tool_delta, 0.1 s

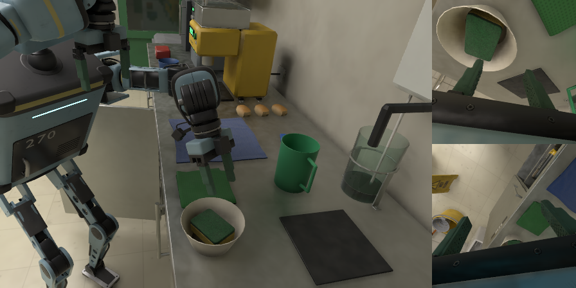R -251 254 692, 0 100 0, 53 0 85, 110. L 46 435 540, 32 90 -29, 64 3 77, 63. Camera 568, 4 52 85, 100 -8 0

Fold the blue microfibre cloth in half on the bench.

R491515520497494491493 L513553501495503486498
